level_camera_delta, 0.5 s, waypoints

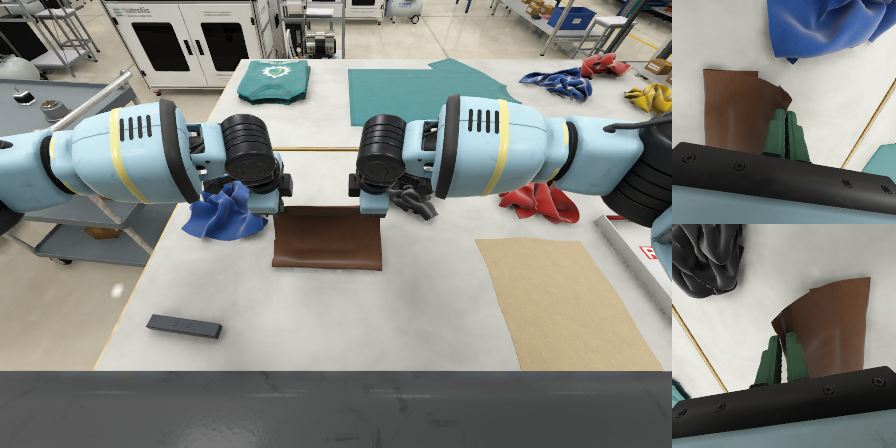R 68 426 383, 0 94 33, -2 33 -94, 8. L -127 426 385, 0 94 33, 1 -33 94, 2. Base. Head 0 52. Camera 1360, 0 79 62, 100 0 0

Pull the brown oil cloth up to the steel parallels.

R499553598521500500499 L501552597520500499499 B500500500 E500500
